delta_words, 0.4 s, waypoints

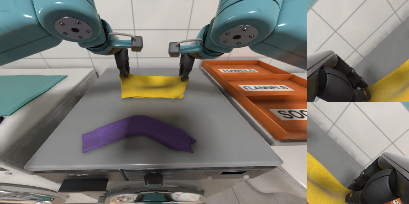R 104 158 331, 0 97 25, 0 -25 97, 0, tips 16 35 126, 21 50 126, 7 50 126. L -98 149 337, 0 97 26, 1 26 -97, 0, tips 18 -36 125, 22 -51 126, 3 -45 124. Base. Head 0 40. Camera 259, 0 65 76, 100 0 0

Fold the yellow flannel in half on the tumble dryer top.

R down 7 away 8 tipnear 3t503540481i497475488m497487492 L right 1 down 6 away 9 tipnear 3 cw 1 open 1t502464483i496525487m502508495 B500500500 E501500
